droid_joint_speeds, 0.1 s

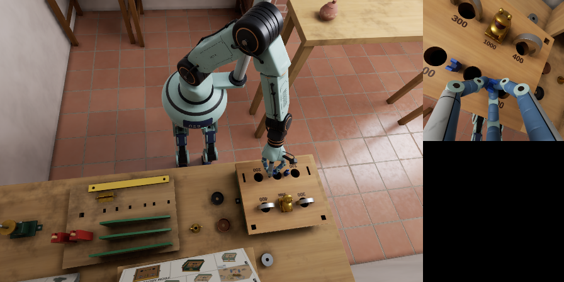R joints -44 25 127 86 -24 41, 391 275 937, 51 2 -86, 2 -100 -1, 4, tips 0 -18 146, 5 3 145, -6 3 144. Torso joints 302. Base. Camera 655 -81 1870, -42 12 -90, 13 99 7

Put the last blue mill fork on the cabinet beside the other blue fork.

[0.01, 0.05, 0.01, -0.13, 0.00, 0.13, 0.99, 0.000, 0.000, 0.000, 0.000, 0.000, 0.000, 0.000, 0.000, 0.000, 0.000, 0.000, 0.000, 0.00]
